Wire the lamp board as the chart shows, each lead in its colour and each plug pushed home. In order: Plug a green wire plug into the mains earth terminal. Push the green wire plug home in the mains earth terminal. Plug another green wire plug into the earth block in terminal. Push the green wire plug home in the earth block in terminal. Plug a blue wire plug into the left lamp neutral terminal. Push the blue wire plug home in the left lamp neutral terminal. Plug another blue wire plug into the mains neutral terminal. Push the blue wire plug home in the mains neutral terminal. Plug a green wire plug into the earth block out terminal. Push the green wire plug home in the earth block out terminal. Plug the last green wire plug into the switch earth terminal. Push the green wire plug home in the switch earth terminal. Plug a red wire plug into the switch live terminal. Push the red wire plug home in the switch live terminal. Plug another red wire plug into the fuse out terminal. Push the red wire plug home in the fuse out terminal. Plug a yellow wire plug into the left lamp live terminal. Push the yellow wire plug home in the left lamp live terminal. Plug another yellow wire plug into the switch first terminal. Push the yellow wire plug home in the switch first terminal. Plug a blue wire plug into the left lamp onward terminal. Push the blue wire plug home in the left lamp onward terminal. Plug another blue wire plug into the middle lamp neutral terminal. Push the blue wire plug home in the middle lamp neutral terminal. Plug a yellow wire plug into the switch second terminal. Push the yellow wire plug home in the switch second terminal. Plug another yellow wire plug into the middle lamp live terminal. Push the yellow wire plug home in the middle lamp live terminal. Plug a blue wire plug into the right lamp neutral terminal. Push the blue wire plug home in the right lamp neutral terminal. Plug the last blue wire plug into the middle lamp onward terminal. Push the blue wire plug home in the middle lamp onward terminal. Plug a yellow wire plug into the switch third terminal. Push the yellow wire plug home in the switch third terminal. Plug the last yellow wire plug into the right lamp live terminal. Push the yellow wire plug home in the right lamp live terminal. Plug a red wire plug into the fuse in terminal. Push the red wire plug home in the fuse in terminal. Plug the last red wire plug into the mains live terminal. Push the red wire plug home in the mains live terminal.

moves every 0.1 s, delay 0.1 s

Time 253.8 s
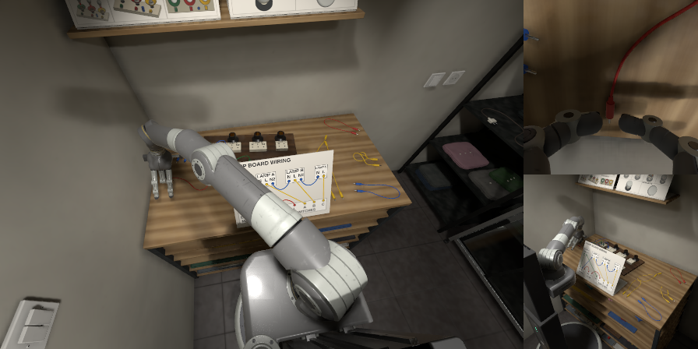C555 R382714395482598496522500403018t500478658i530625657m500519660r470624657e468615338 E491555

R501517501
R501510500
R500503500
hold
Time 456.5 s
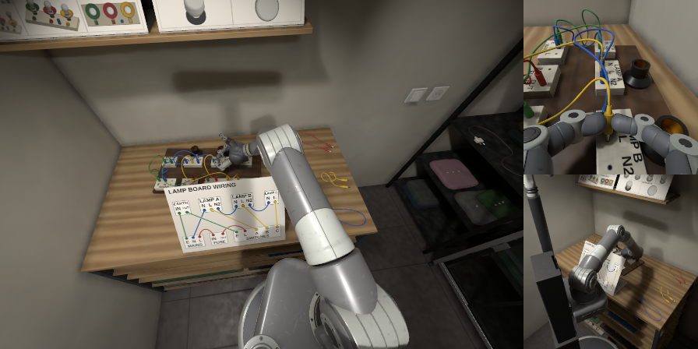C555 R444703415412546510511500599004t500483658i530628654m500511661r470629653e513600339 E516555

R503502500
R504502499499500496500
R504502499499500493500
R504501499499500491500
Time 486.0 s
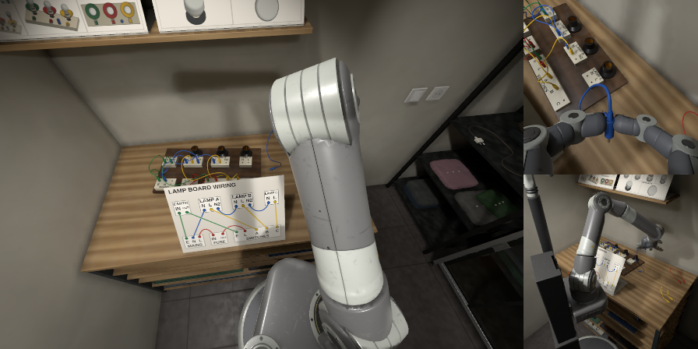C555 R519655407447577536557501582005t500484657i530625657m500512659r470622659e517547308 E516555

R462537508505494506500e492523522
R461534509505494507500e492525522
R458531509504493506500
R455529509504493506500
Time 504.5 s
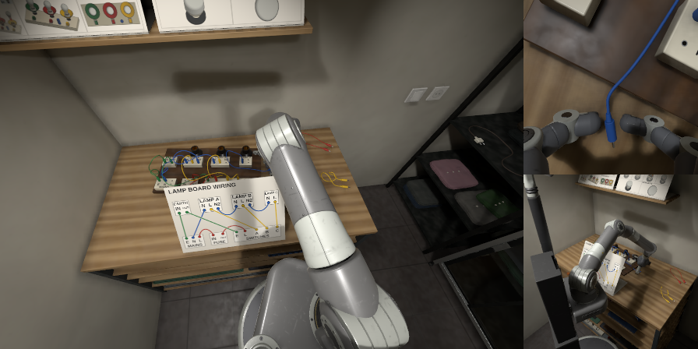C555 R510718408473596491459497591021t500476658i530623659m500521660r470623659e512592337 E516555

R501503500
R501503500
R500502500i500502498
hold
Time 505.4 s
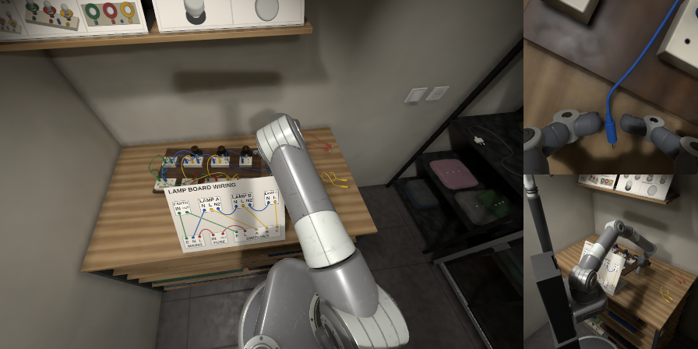C555 R510719409473596492459496591020t500477658i530625656m500521660r470623658e513593337 E516555

Ri500499501m500495500
R501501500t500503501m500495500
Rt500503501m500495500
Rt500500501m500499500
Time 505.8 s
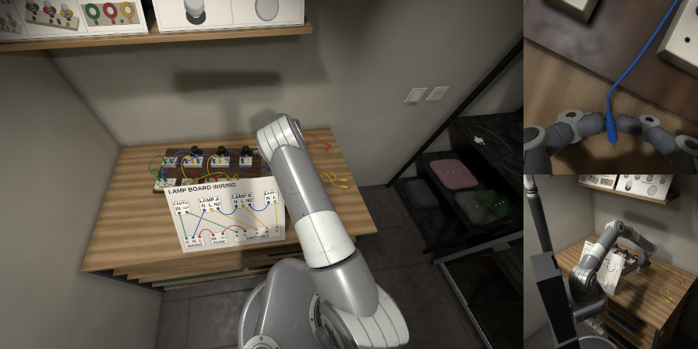C555 R510719409473596492459496591011t500481658i530625656m500515660r470624658e513593338 E516555

Rt500502498i500497503m500494496r500499500
Rt500507495i500493506m500486491r500496503
Rt500511493i500493506m500480487r500493506
Ri500493506m500482489r500491507
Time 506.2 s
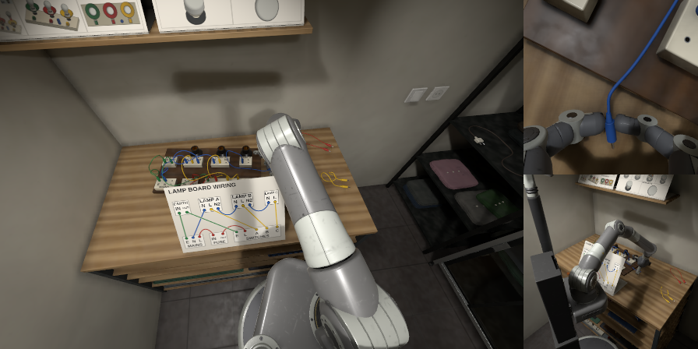C555 R510719409473596492459496591007t500482657i530624658m500513659r470622660e513593337 E516555

Rt500511494i500492506m500482490r500491507
Ri500492506r500491507
Ri500492506r500492506
Ri500492506r500492505
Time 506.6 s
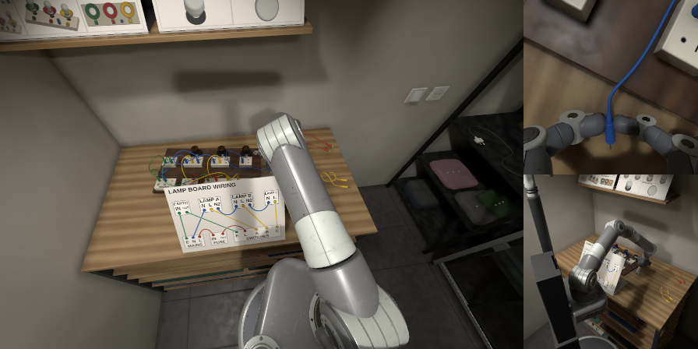C555 R510718410472596494459494591006t500483656i530618663m500512659r470616664e513592337 E516555

hold
hold
Ri500492506r500492505
hold
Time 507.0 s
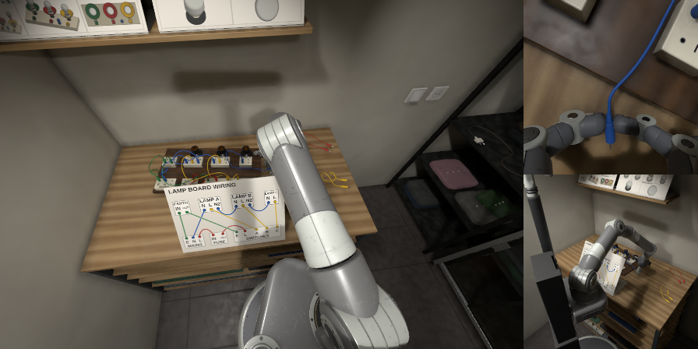C555 R510718410472596494459494591006t500483656i530616664m500512659r470614665e513591337 E516555

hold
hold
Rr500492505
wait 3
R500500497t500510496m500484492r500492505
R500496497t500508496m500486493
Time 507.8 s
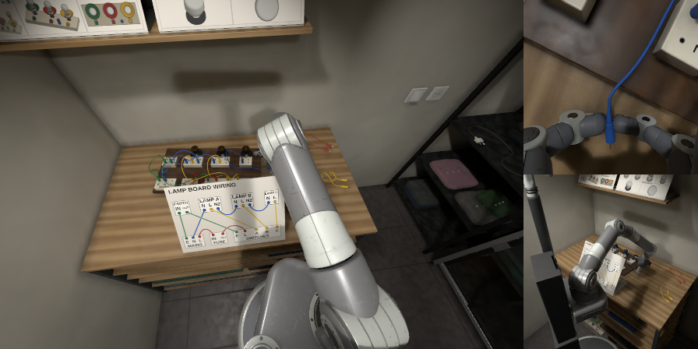C555 R510718409472596494459494591006t500483656i530614666m500512659r470612667e513591337 E516555

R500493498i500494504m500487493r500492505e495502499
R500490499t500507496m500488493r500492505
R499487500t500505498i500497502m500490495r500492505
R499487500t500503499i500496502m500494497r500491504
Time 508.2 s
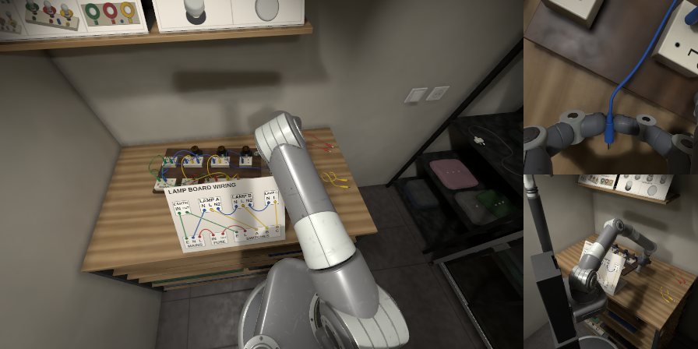C555 R510715409473596492459496591006t500483657i530608670m500512659r470603672e512590336 E516555

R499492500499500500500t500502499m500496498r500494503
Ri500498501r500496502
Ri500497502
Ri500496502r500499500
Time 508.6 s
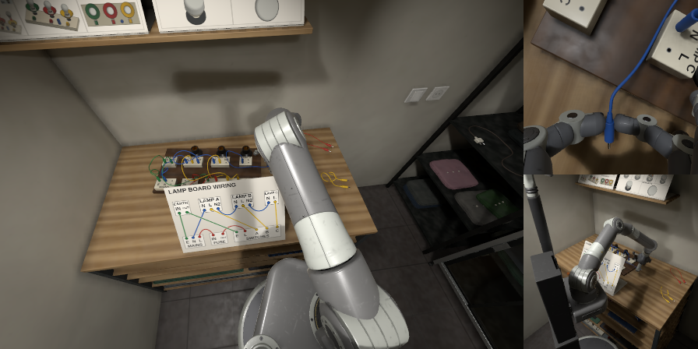C555 R510712409473596491459497591007t500482657i530604672m500513660r470596676e512588336 E516555

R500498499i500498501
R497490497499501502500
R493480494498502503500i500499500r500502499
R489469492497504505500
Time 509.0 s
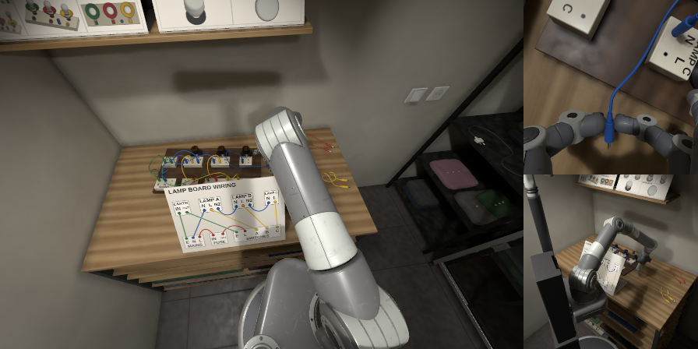C555 R509709408471595491460497592007t500482657i530602674m500513660r470595676e512587335 E516555

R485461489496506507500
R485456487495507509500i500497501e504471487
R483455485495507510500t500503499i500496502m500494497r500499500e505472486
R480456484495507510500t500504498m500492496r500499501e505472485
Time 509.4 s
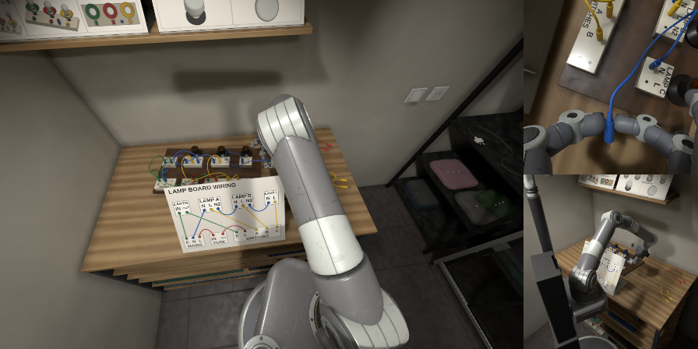C555 R502691403460591489469498595007t500482657i530598675m500513660r470597675e513576330 E516555

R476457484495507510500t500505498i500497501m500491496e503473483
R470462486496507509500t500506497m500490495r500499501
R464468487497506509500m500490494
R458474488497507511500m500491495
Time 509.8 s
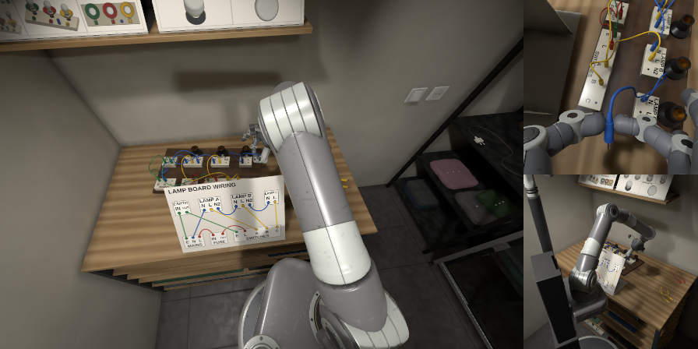C555 R490673396446584489480500598006t500483657i530595676m500512660r470596676e514563322 E516555

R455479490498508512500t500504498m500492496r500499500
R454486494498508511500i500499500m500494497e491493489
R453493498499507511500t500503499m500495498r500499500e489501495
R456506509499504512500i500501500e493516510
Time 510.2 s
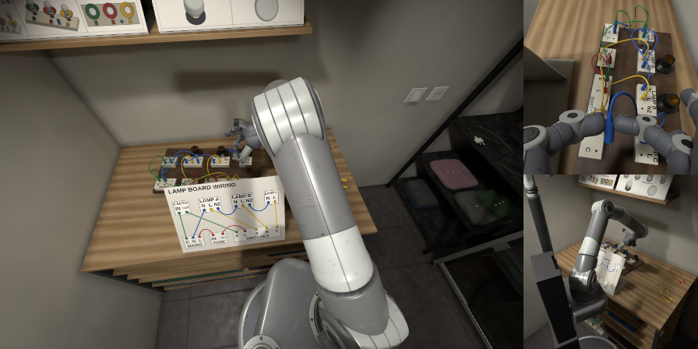C555 R469665393432573494492500600007t500483657i530594676m500513660r470594676e512557316 E516555

R462518521499501514500i500501500m500494497e498533527
R473530530499499516500t500504498m500492496r500501500e505547538
R481536533499499518500t500505498m500491495e512558542
R487537532500500517500t500506497m500490494
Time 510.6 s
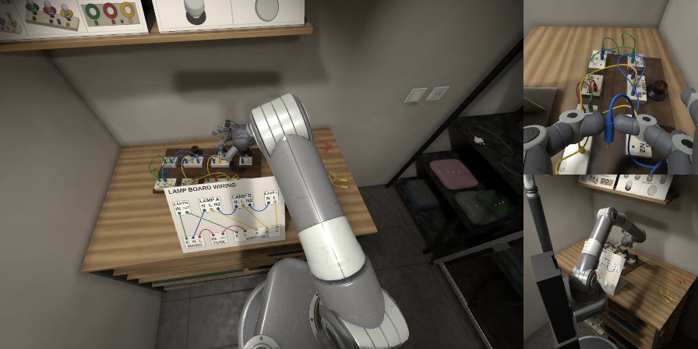C555 R453676404417555492492501600007t500483657i530595676m500513660r470595676e512577330 E516555

R489537530500500516500m500489494
R493537523500500512500t500507497m500488494r500499500e524559527
R497538514500501507500
R500531508
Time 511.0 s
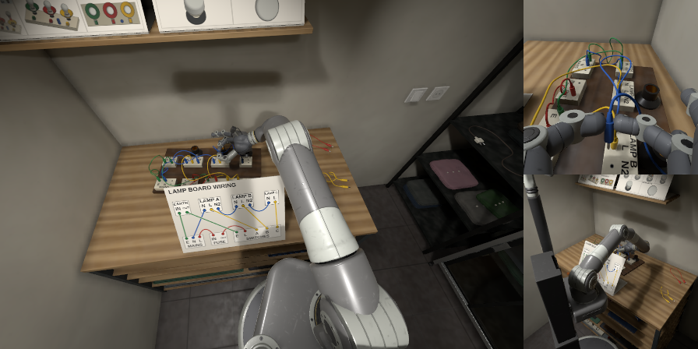C555 R449690413409540490490501600006t500483657i530595676m500512660r470594676e518598340 E516555

R501525502
R502516501t500506497m500489494
hold
R502510500t500507497m500488494
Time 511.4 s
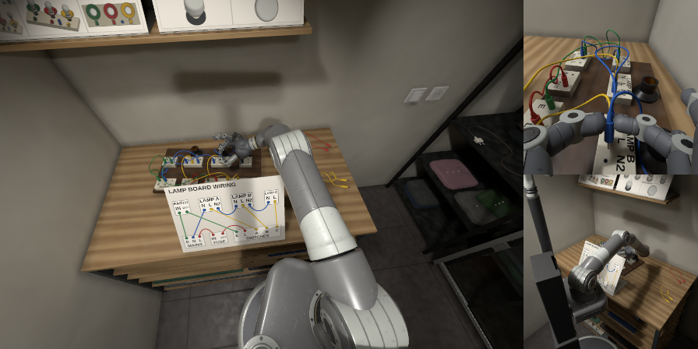C555 R448697415408538493491498600006t500483657i530595676m500512660r470594676e520608344 E516555

hold
R503509499
R505516499495500500500
R508525498494501501500
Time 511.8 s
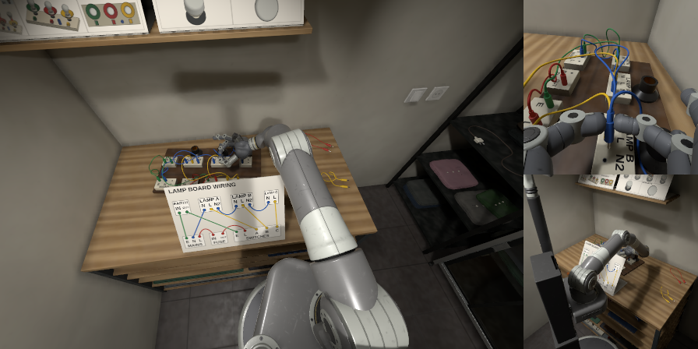C555 R448697415408538493491495599006t500483657i530595676m500512660r470594676e521609344 E516555

R507528498
R505530498
R506528499
R506526498
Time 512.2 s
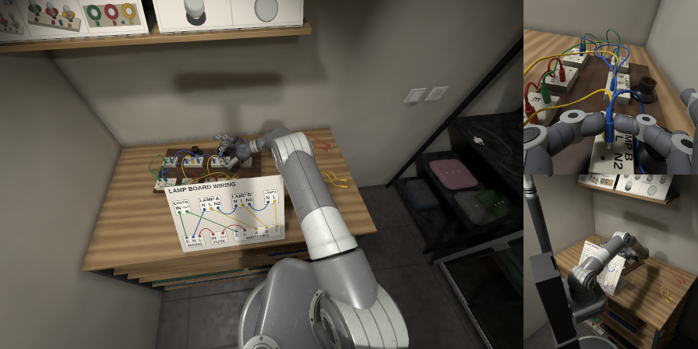C555 R448700416407536496491490599006t500483657i530595676m500512660r470601673e521611346 E516555

Rr500493504
R501503495
R499504497
R499505498
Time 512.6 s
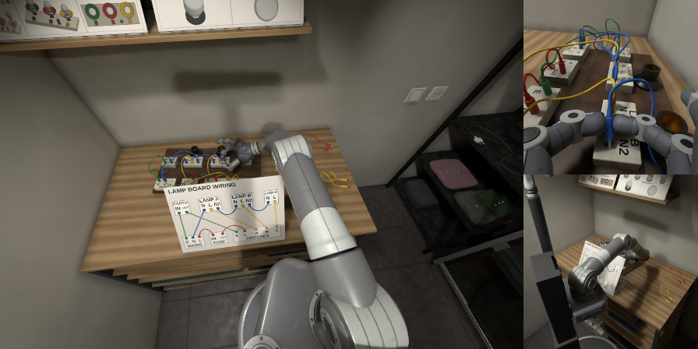C555 R450704415407537494492498600005t500483657i530595676m500512660r470605671e522614345 E516555

R499505497496499500500
hold
hold
hold
hold
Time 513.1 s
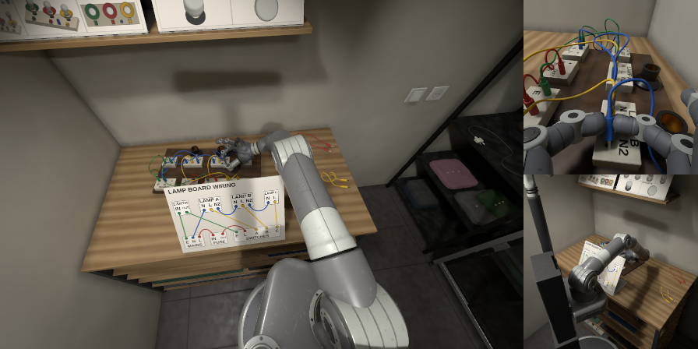C555 R450704415407537494493498600005t500483657i530595676m500512660r470605671e522614344 E516555

R501501497496499499500
R502496497497499498500
R503492498497499497500
R503490498498499496500
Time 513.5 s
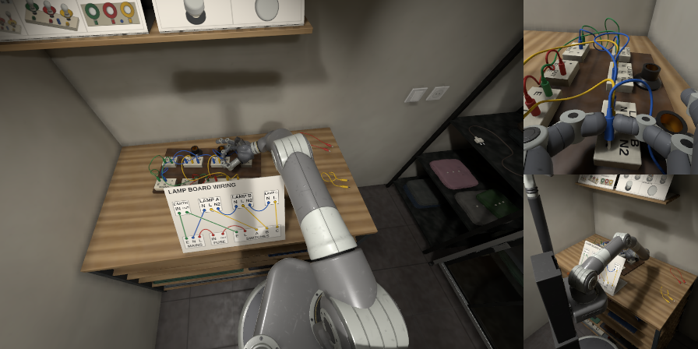C555 R450703414408539494493499600005t500483657i530595676m500512660r470604671e522611344 E516555

R502493499
R500498499499499499500
hold
hold
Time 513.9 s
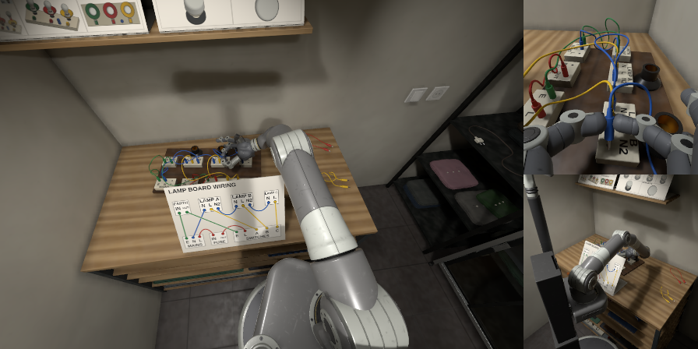C555 R451700414410542493493501600005t500483657i530595676m500512660r470602673e521608343 E516555

Ri500506497m500488493r500507496
Ri500508496
Rr500507496
Ri500508496r500507495
Ri500507496r500507495
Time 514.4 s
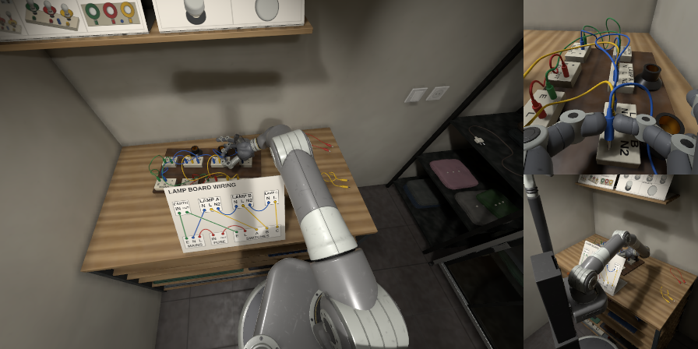C555 R451700414410542492492501600005t500483657i530602673m500512660r470608669e521608343 E516555

Ri500507496r500507495
Ri500507495r500507495
Ri500507495r500507495
hold
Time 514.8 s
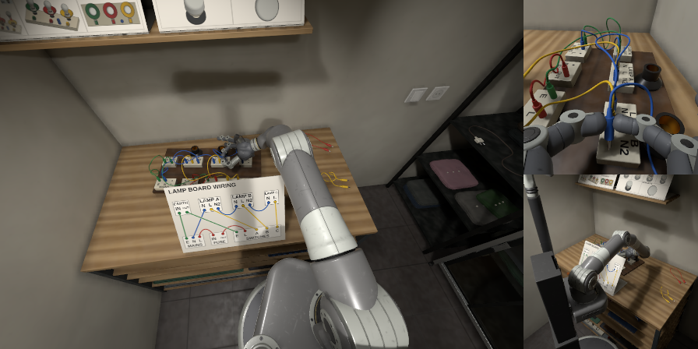C555 R451701414410542492492501600005t500483657i530610668m500512660r470616664e521608344 E516555

hold
R510499499505497494500
R520500498510495489500
R524503497512495489500e494477494
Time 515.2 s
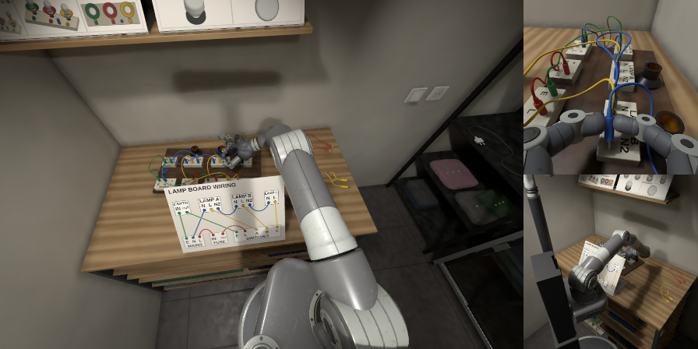C555 R454701414413548492489496599005t500483657i530614665m500512660r470621660e521603342 E516555

R523510496511495490500
R516514497506497494500
R510514499
R508510500500500499500
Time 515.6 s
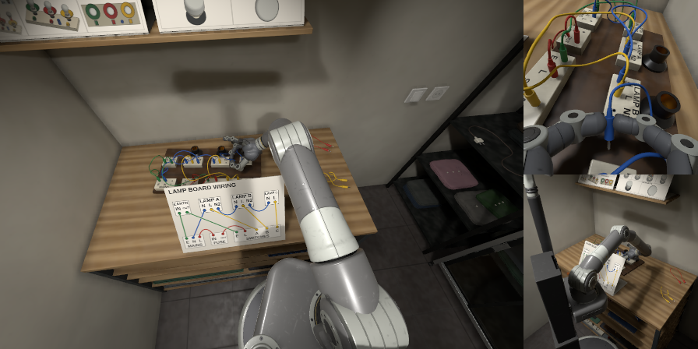C555 R463705413419558494483486597005t500483657i530614665m500512660r470621660e520601342 E516555

R507503501
R507498501
R507497501
R507497501
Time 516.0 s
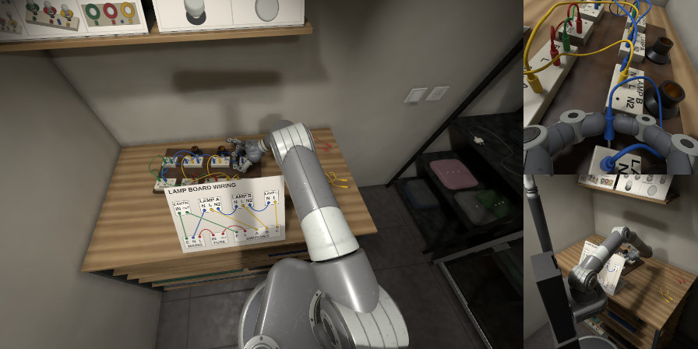C555 R465707413419558494483486597005t500483657i530614665m500512660r470621660e521601343 E516555

R505496501
R504497501
R503498500
hold
